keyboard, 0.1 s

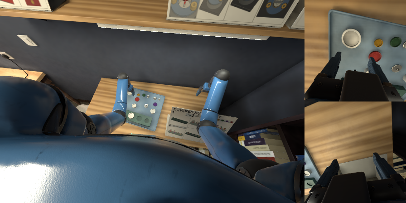R 403 680 396, 0 100 0, 97 0 -25, 94. L -215 816 499, 0 100 0, 96 0 -30, 74. Base. Camera 892, 0 89 45, 100 0 0

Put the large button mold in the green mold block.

L> a1 f4 w10
